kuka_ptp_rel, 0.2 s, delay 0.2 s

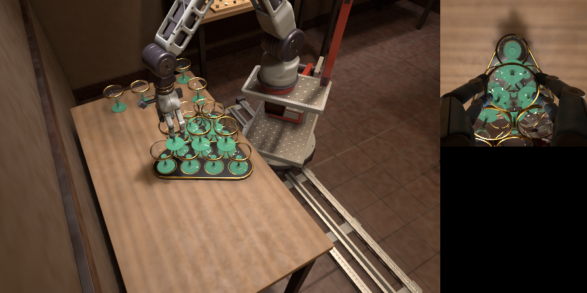R joints 28 26 106 0 47 101, 761 -246 205, 0 -1 -100, -62 -78 0, 72, tips 18 -47 147, 18 41 147, -18 40 147, -18 -45 146. Torso joints 380. Base. Camera 1377 217 927, -61 -28 -75, -39 92 -2

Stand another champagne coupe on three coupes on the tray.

PTP_REL {A1 0.00, A2 0.13, A3 0.08, A4 0.00, A5 -0.21, A6 0.00}
GRIP(57.2)
